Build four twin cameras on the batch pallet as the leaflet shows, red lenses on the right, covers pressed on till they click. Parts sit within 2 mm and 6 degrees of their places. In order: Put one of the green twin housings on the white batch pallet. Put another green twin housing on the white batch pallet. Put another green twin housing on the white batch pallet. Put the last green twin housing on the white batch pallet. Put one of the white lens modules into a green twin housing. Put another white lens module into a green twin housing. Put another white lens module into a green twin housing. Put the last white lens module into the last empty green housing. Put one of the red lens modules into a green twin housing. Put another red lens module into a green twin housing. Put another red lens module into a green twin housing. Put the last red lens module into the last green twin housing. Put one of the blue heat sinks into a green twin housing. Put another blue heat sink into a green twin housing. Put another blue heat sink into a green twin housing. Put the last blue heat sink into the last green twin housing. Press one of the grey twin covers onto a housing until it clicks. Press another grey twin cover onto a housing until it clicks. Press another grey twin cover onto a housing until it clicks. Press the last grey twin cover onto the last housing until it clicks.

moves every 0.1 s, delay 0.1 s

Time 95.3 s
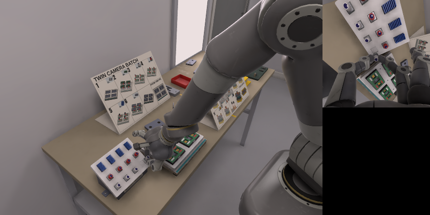C536 R489657391463588531473457586009t500483675i530599675m500515678r470597675e547513328

R503495505499500499500
R503498503498500498500
R503499504497500497500
R502496505
R501493506499500498500
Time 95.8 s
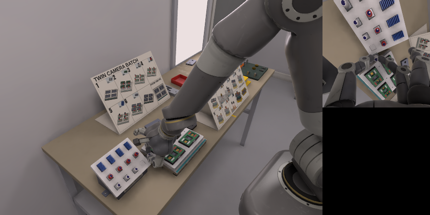C536 R490656393467590529471461588009t500483675i530596676m500515678r470595676e553509341

R501497506499500498500
R501500507498500497500
R501501506497500497500
R501498506498500498500e509500523
R501499506498500498500e507501518
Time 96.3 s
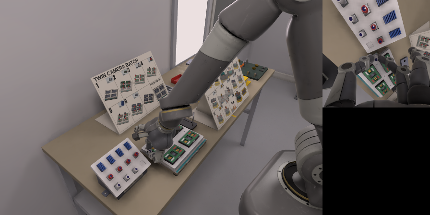C536 R490654397471592526470465589009t500483675i530596676m500515678r470595676e560508355

R500500506498500498500e504502515
R500501506497500498500
R500500506498500497500
R501500506498500497500
R500500505498500498500
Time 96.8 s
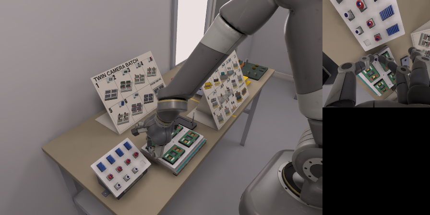C536 R491654400475594523468469590009t500483675i530596676m500515678r470595676e562509364

R501501509497500496500e500504512
R500502519494500492500e498510524
R500504528491501489500
R500510533490501488500
R501516532490500488500
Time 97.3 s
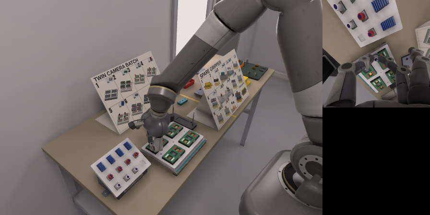C536 R491655408487598515466482592009t500483675i530596676m500515678r470595676e562513375

R500521521494500492500
R500522509498500497500
R501514502
hold
hold
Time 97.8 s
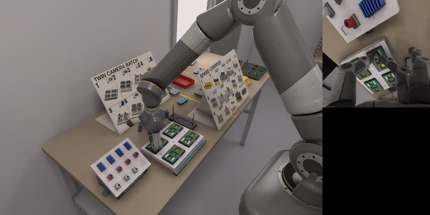C536 R491665417499600505465495593009t500483675i530596676m500515678r470595676e556524389

hold
hold
R499502500
R499504500
R500505500
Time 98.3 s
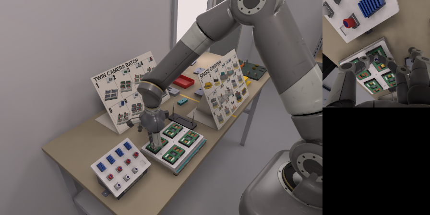C536 R491665417499600505465495593009t500483675i530596676m500515678r470595676e555524389

R500505500
R500504500
R500503500
hold
hold
